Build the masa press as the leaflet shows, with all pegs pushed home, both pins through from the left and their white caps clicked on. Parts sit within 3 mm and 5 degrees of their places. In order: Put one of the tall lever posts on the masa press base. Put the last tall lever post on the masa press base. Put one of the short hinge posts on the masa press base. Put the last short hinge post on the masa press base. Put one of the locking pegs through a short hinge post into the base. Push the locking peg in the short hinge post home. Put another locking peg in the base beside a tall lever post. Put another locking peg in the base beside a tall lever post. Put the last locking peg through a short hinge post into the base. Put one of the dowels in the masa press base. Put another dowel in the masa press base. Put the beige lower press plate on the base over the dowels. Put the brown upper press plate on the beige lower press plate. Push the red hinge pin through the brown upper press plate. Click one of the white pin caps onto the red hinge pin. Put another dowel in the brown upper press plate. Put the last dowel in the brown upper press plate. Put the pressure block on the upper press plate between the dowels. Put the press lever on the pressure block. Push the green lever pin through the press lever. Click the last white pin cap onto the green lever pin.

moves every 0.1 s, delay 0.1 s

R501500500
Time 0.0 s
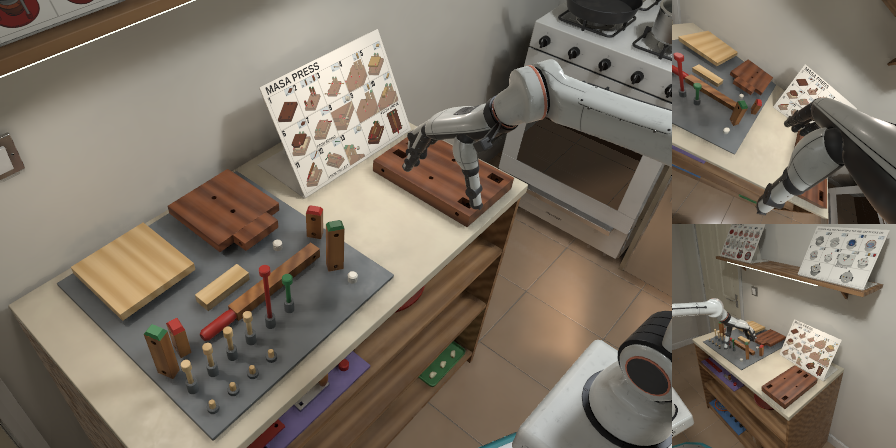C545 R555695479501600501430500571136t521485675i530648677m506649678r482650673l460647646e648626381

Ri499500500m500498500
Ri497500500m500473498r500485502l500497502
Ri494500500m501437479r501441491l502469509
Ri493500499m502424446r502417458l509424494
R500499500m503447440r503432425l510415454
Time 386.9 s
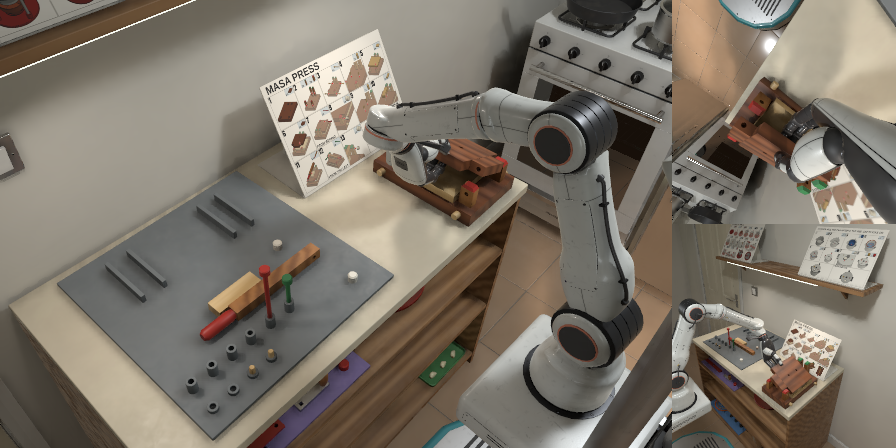C545 R567726544561522576484598485023t523559672i530603678m505604678r482603674l461621655e590633435

R500501499496500504500t501509496
R500501499496500504500t501508497
R500502499496500504500t501507497m500496499r500497499
R500503499496500503500i499490498
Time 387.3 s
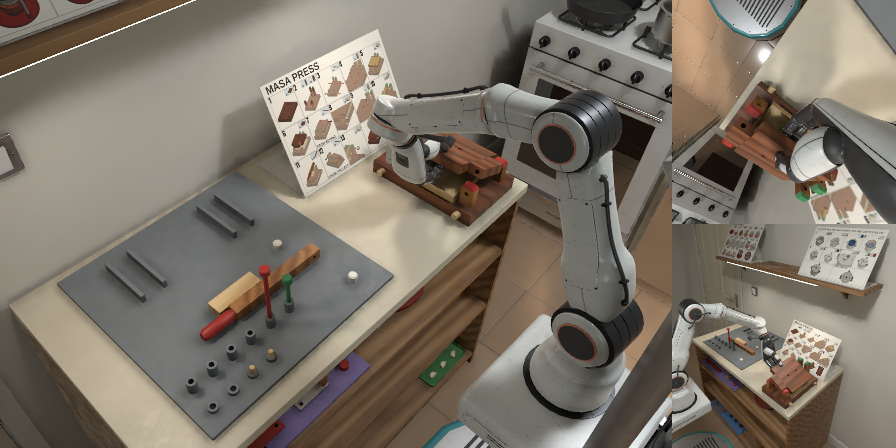C545 R566728544559530575479595478022t523560672i530603678m506603678r482603674l461621655e591633436

R501503499497500503500
R501503499
R501502499
hold
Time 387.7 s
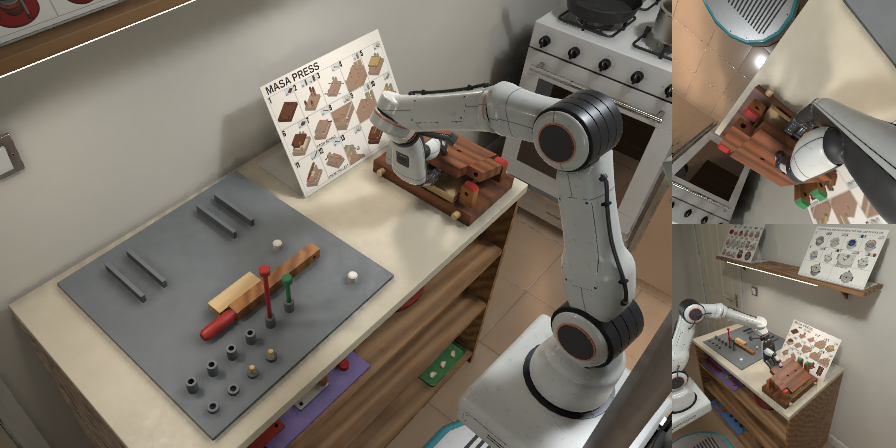C545 R566730544558534574477594475021t523560672i529602678m505603678r482603674l461621655e591633436

hold
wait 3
R501499500
R501500500
hold
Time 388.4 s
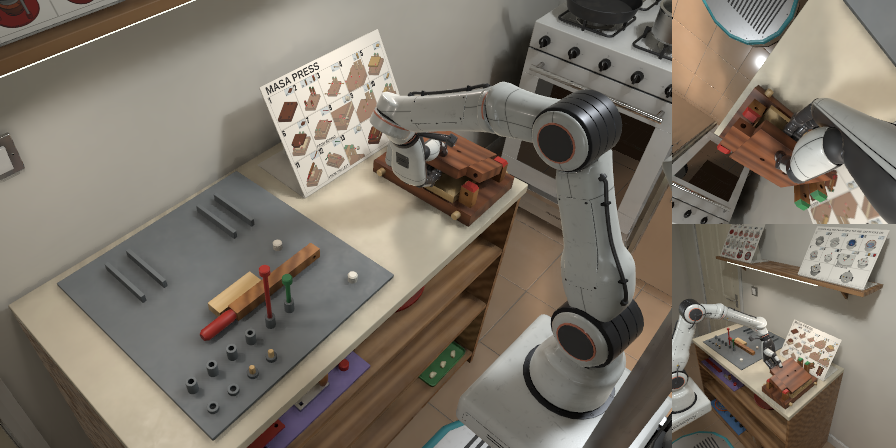C545 R566730544558534574477594475021t523560672i529602678m505603678r482603674l461621655e591633436

hold
hold
R503498500499499501500t501506498
R504499500498499502500
R503500500498499502500
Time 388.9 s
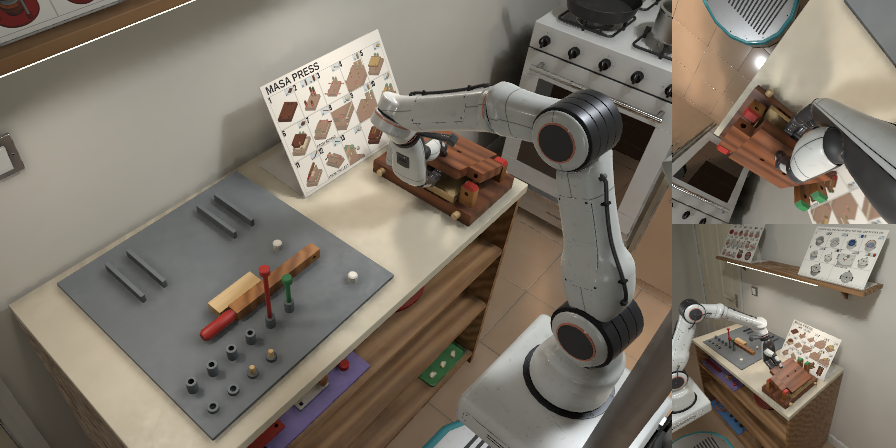C545 R567730544557535574476594474021t523560672i529602678m505603678r482603674l461621655e592633436

R502500501498499502500r500498500
R501501501498500502500
R501501500497500503500
R501502500496500503500
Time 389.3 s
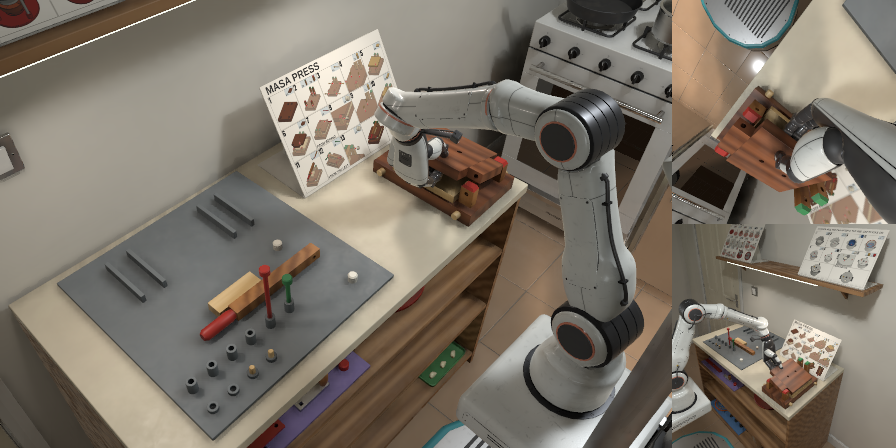C545 R567732544556540573474592470021t523560672i529602678m505603678r482603674l461621655e592633437

R502501500496500503500
R501502500496500503500
R501503500496500504500
R502503500496500504500
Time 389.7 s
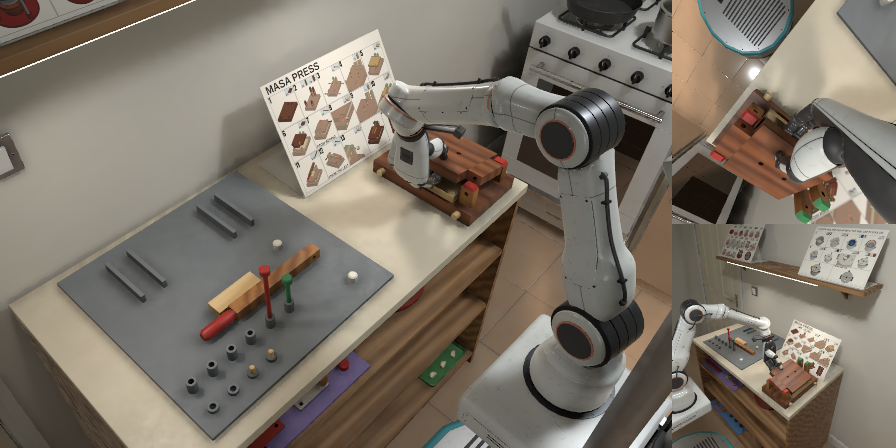C545 R567733544554546570470589464021t523560672i529602678m505603678r482604674l461621655e593633438

R502502500496500504500r500496499
R502501500495500504500
R501501500495500504500
R501501500
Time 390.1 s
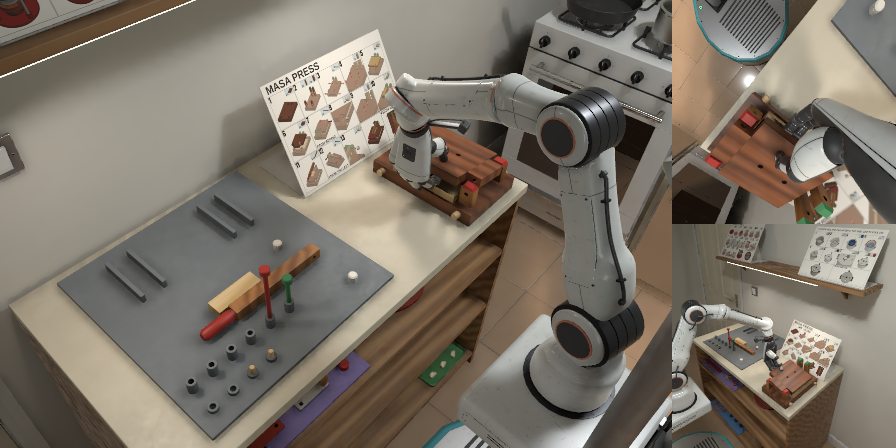C545 R567735545552553567466585459021t523560672i529602678m505603678r482604674l461621655e594634440

hold
hold
R501499500498500502500t501505499i500494499m500498499r500497499
Rt500502500i500498500m500499500r500499500
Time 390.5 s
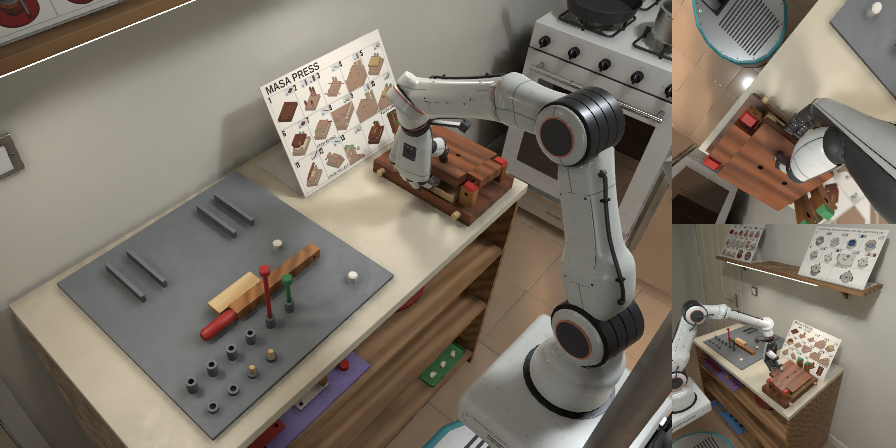C545 R567735545551554566466584458022t523560672i529603678m505603678r482604674l461621655e594634440

Rt500499500i500501500m500501500r500501500
R501499499500500501500i500501500m500501500r500501500l500502500
Rt500498500i500501500m500502500r500502500
Rt500497500i500501500m500502500r500502500l500503500
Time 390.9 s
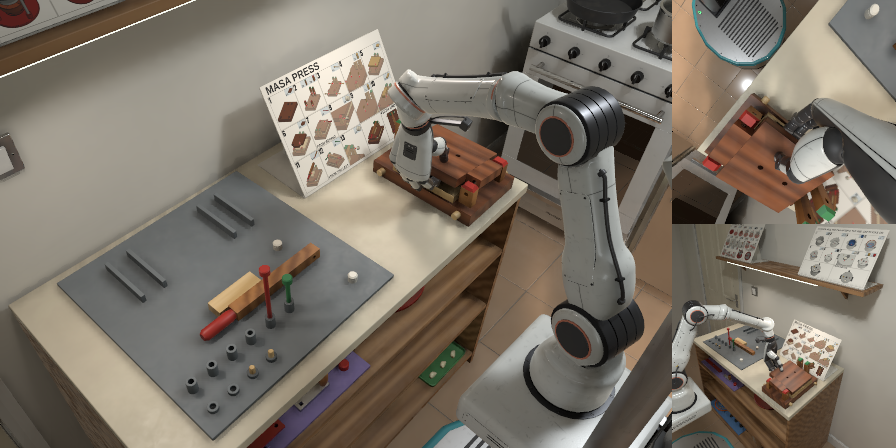C545 R567736545551555566465583457026t523558672i530606679m505606679r482607674l461623655e594634440

Rt500490501i500503499m500504499r500504499l501501500
Rt499481503i500503499m500504499r500501498
Rt499480504l500501500
Rt499484503r501497498l499500500
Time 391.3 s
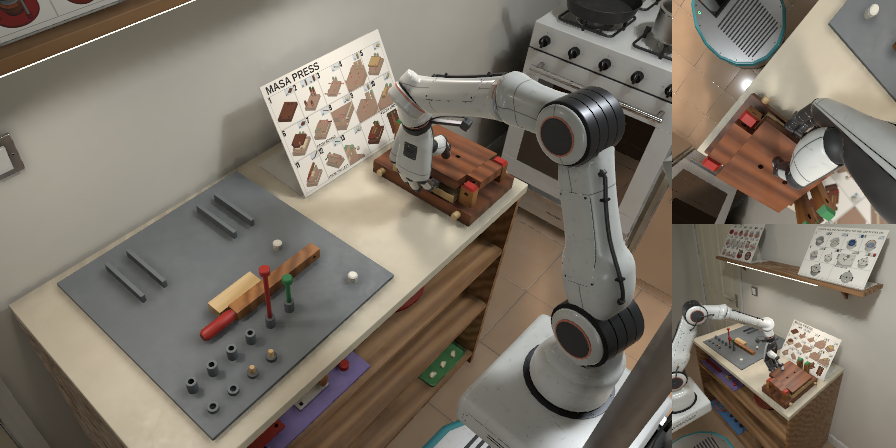C545 R567736545551555566465583457049t522540675i530610678m505611678r482611673l461625655e594634440

Rt499491502i500498500m500499500r501496499
Rt499495501m500498500r501495499l500498500
R500498499500500501500r500494499l500500499
R501499500497501503500t500498500i500498500r500494499l500499499
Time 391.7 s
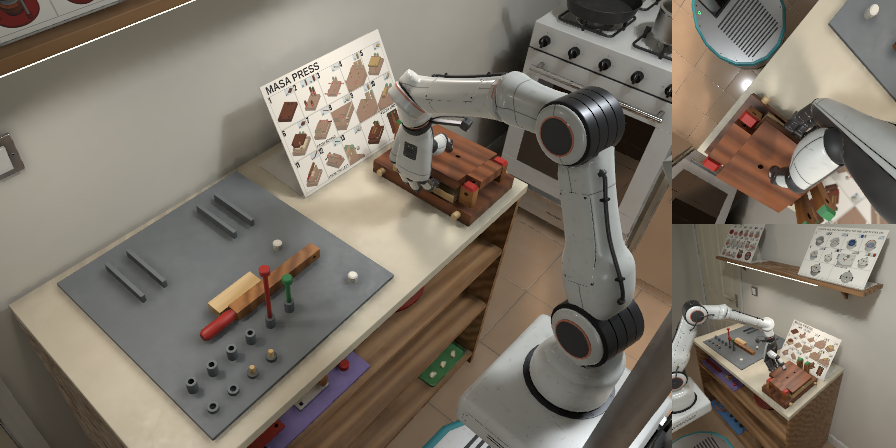C545 R567736545551555566465583457057t521531677i530609678m505609678r482610673l461623655e594634440

R503500501494502505500r500494499l500497500
R503502502492502506500r500494499l500494500
R502502502493501506500i500499500m500498500r501494499l500493500
R501503501494500506500m500497500r501494499l500494500
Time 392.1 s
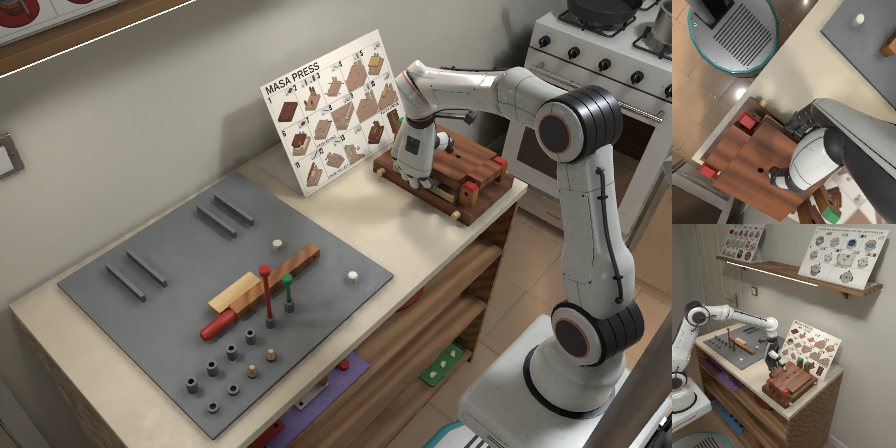C545 R568737545548565559458576450057t521530677i530608678m505608678r482608672l461617655e594635444

R500502500495500505500m500498500l500495500
R498501498496500504500m500499500l500495500
R496500496l500495500
R495500494499500501500r499497500
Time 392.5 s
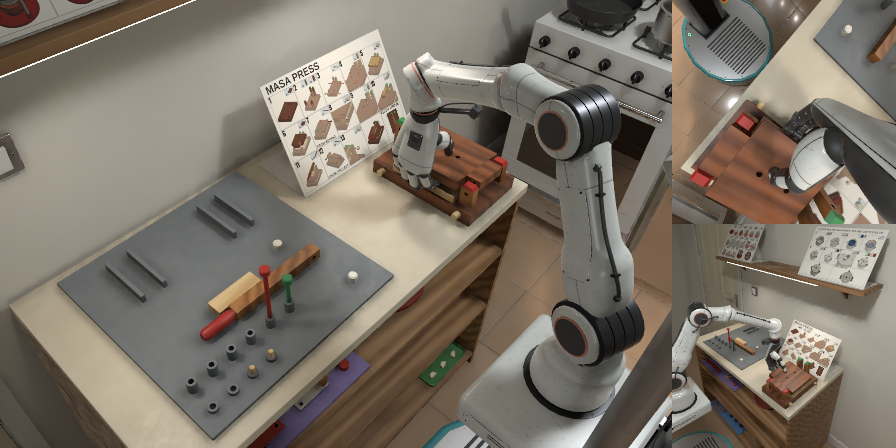C545 R567739545544571555454570445054t521530677i530606678m505605678r483605672l460610655e595636445

R495500493i500502501l500497500
R496500494l501497500
R496500495i500504501r500498499
R496500496i501505500l500499500
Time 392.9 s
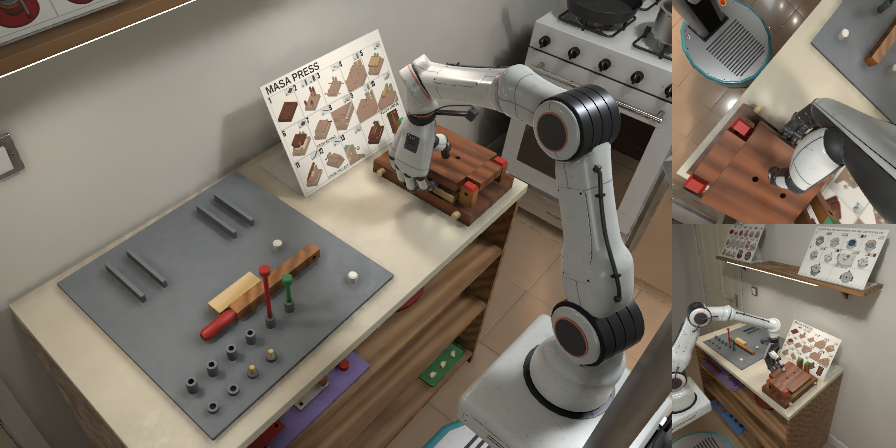C545 R565739543544571554455570445054t521530677i530604678m505605678r482605673l461607655e594636445

R497501496i501506500m500499500r500499499
R498502496i500507500
R498503496i500507500
R498501498i499500500r500501501
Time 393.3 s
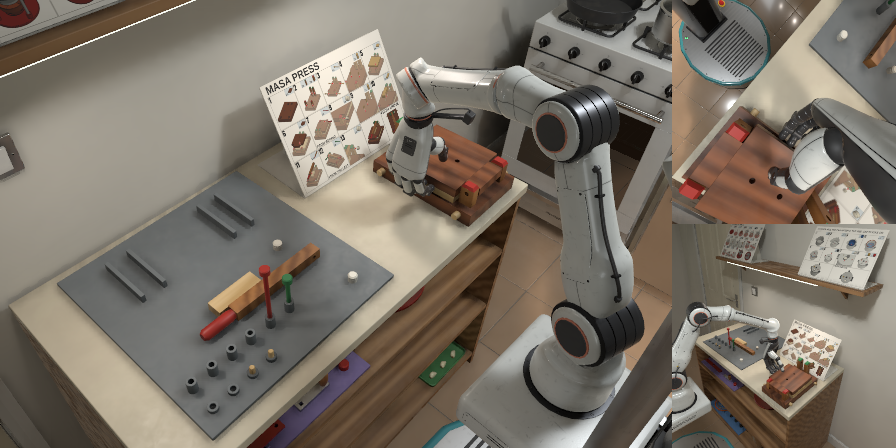C545 R563740541544571554454570445057t521530677i530611678m505605678r482604672l461607655e594636444

R498502497i500496500r500500501
R498501496i500493500m500499500
R497500495i500494500
R494497493i500496500
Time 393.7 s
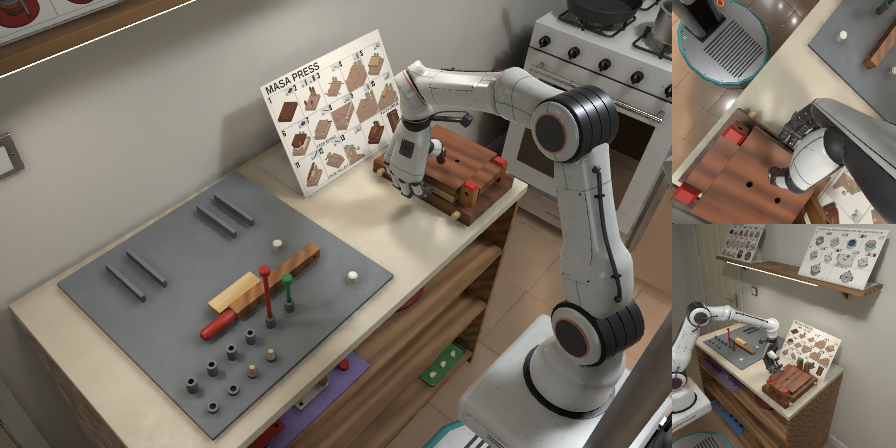C545 R562741540544572554454570445053t521530677i530605678m506604678r482604673l461607655e593636444

R492495492i500498500
R494495494
hold
hold
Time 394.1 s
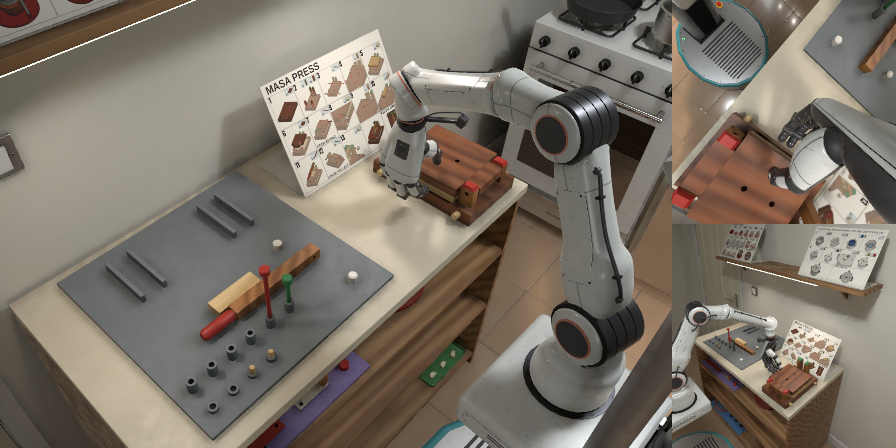C545 R559740538544571554454570445052t521530677i530603678m506603678r482604673l461607655e593635443

hold
R499499501
R496498504500501500500
R492498508500502500500
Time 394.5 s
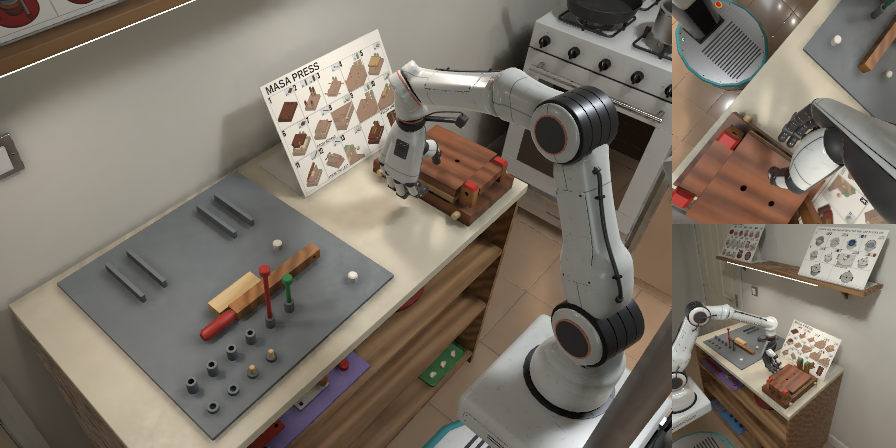C545 R558739539544572554454570445052t521530677i530603678m506603678r482604673l461607655e592636444

R490498510
R489498511500502500500
R488497512501502500500
R488497512501502500500
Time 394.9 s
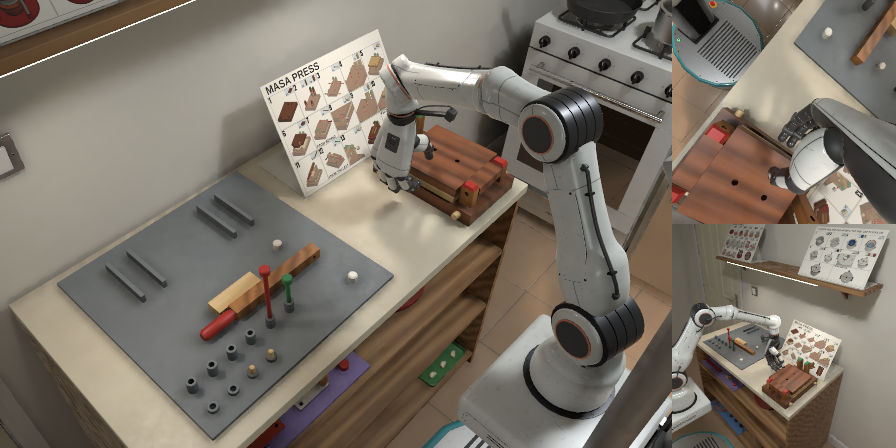C545 R553739544546572552452570447052t521530677i530603678m506603678r482604673l461607655e588640449

R490497511
R492498509500501500500
R494499507
R498500507
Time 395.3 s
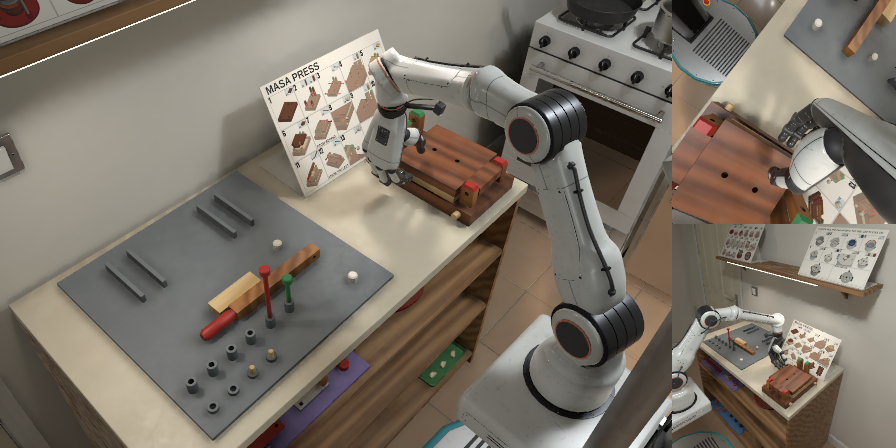C545 R549738548547572551451570447052t521530677i530603678m506603678r482604673l461607655e585643453

R501500509
R503500509
R504500507
R503498505
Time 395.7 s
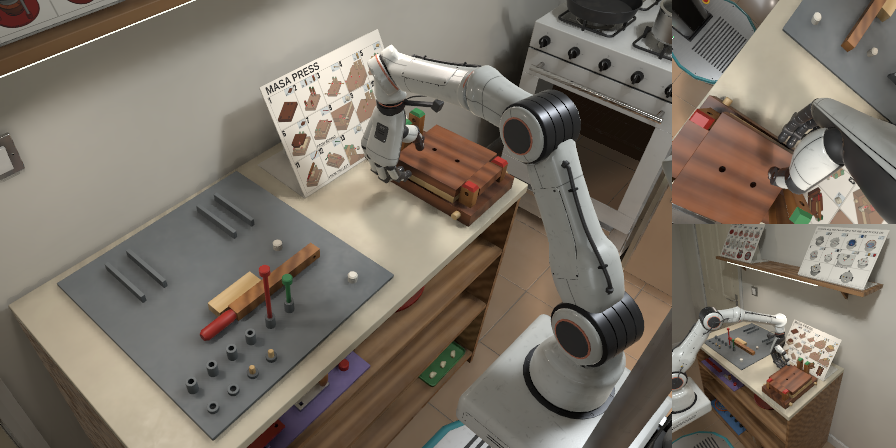C545 R550738552547572551451570448052t521530677i530603678m506603678r482604673l461607655e585645455

R503499503
hold
R502500501501500500500
hold
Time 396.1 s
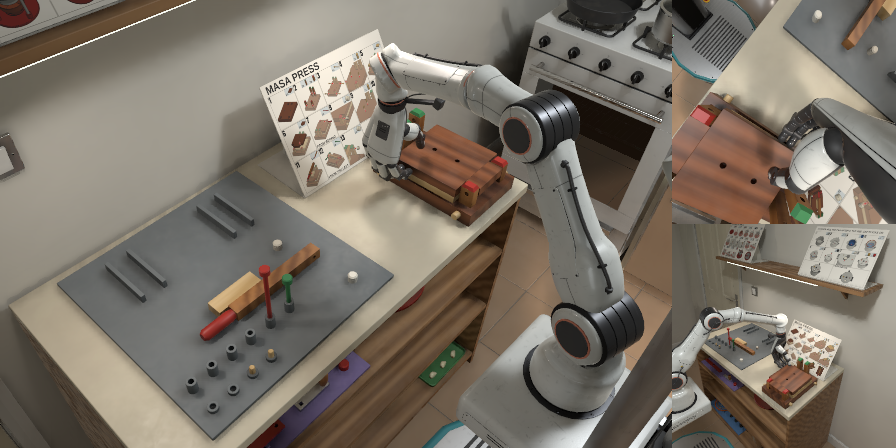C545 R550738553547571552451570448053t521530677i530603678m505604678r482604673l461607655e585645456

Rm500498500
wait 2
R501499501
R500499502
R500500503
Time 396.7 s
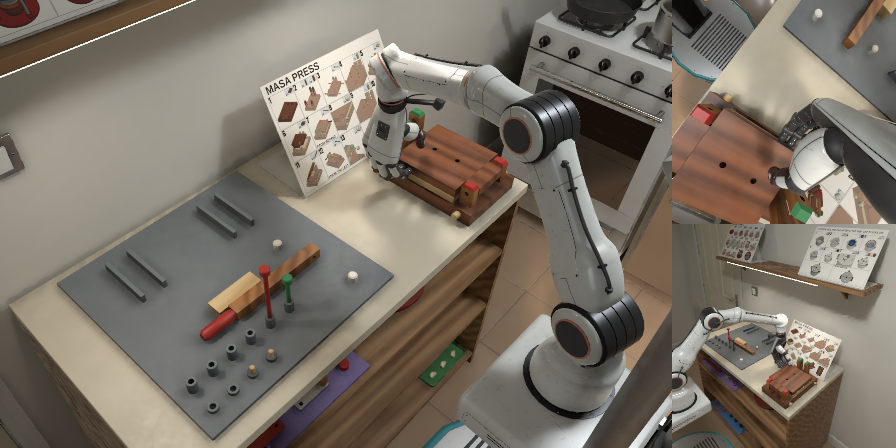C545 R550738553547571552451570448052t521530677i530603678m505604678r482604673l461607655e585646456

R500500502
R501499502m501498500
hold
R501499500
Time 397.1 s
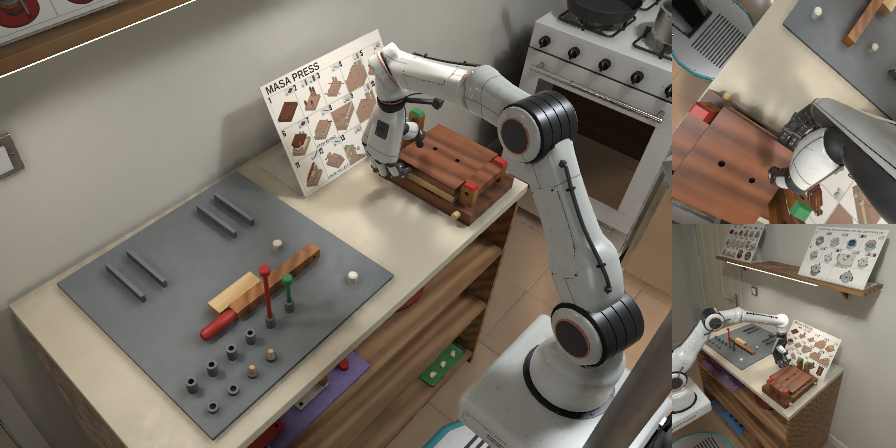C545 R550739554547571552451570448052t521530677i530603678m506603678r482604673l461607655e585646457

hold
Rm500498500
R500499499
R498497496
R495494492499501501500m499498499
R497486490497502503500m499500500
R501478490496502505500m500501500
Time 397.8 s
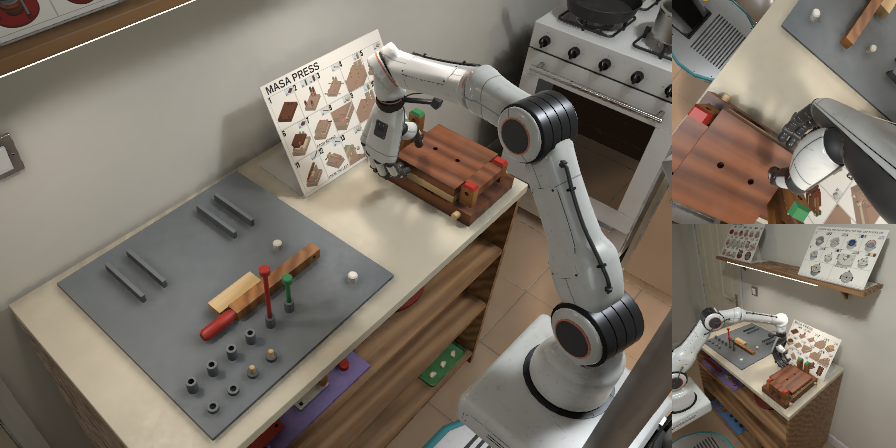C545 R548737552547572551450569448051t521530677i530603678m506601678r482604673l461607655e585645455

R507472490494504507500m500502500
R511469491492505508500
R511469492492505508500
R510471493493504507500
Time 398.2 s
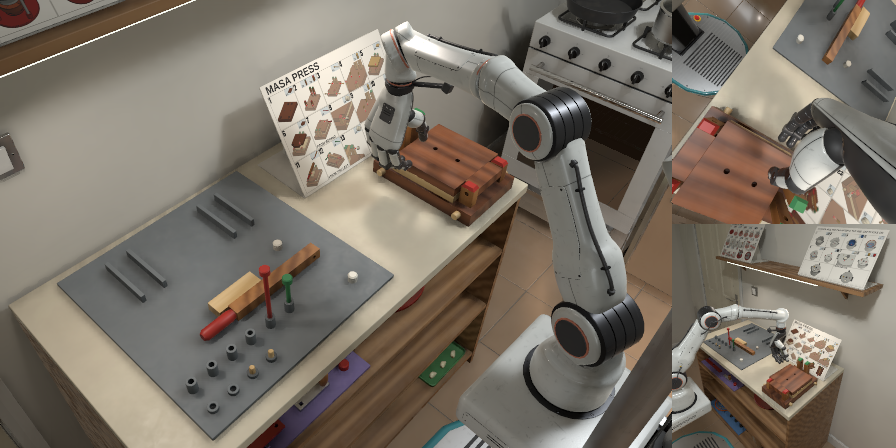C545 R551725548541581541440558444052t521530677i530603678m506603678r482604673l461607655e590642453

R508478495494503505500
R506483497496503503500
R504492498498502501500
R502497498499501500500
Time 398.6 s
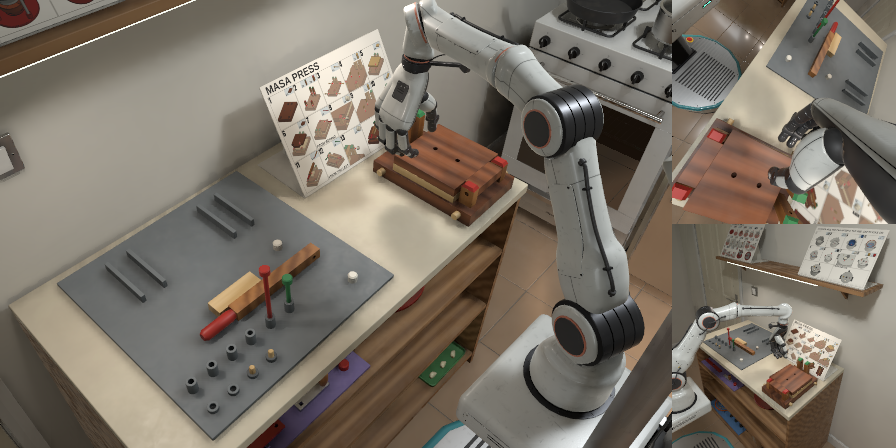C545 R553717545536587534434550443052t521530677i530603678m506603678r482604673l461607655e593641454

hold
hold
Rt500499500i500502501m500499500
Rt500489502i498513503m500488495r501492497l501498500
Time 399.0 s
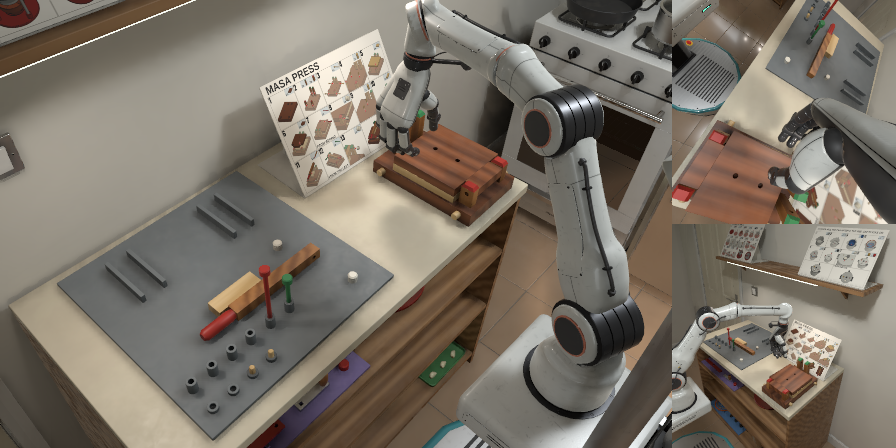C545 R554717545536587533434549443053t521529677i530604678m506603678r482604673l461607655e593642454

Rt500474502i496524502m501469471r501473481l504479495
Rt500464500i493536498m503462444r503457454l509454472
Rt501472498i494531495m503475439r503463435l508454446
Rt500481496i496518496m502492462r502484447l504475444
